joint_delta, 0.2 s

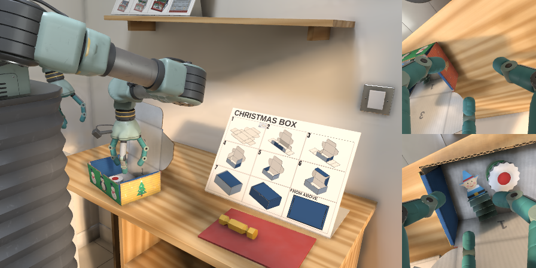R joints 71 22 -97 103 99 -97 79, 432 -55 108, 0 0 -100, 82 57 0, 65, tips 0 -41 147, 35 21 146, -35 20 146. L joints 66 59 -78 118 102 -88 -12, 442 244 191, 12 -22 -97, 11 97 -21, 66, tips 0 41 147, 36 -20 147, -35 -20 147. Torso joints 503. Base. Camera -270 -809 540, 79 53 -31, 57 -82 3

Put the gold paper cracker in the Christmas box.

R506616508565503506620501t500500500i500501500m500500500 L498500500500498501499501t500500500i500500500m500500500 T501 B500500500
